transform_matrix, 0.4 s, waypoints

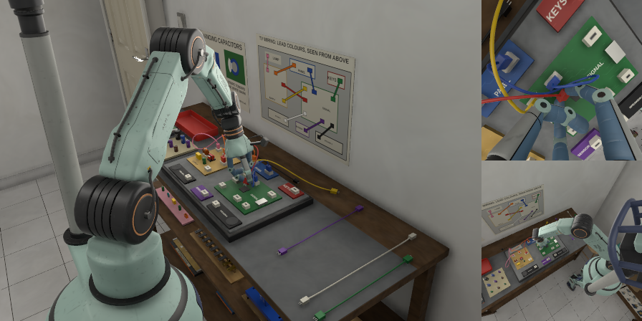R 455 289 61, 8 -22 -97, -98 -21 -3, 24, tips 0 28 102, 15 6 144, -15 4 145. Base. Camera -115 -676 758, 43 76 -49, 84 -53 -8
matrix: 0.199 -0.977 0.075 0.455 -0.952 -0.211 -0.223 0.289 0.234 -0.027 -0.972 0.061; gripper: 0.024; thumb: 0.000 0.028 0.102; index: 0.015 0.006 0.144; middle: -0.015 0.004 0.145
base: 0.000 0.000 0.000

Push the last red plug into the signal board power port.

matrix: 0.183 -0.973 0.138 0.451 -0.946 -0.212 -0.244 0.295 0.266 -0.086 -0.960 0.070; gripper: 0.009; index: -0.001 0.004 0.136; middle: 0.002 0.003 0.137
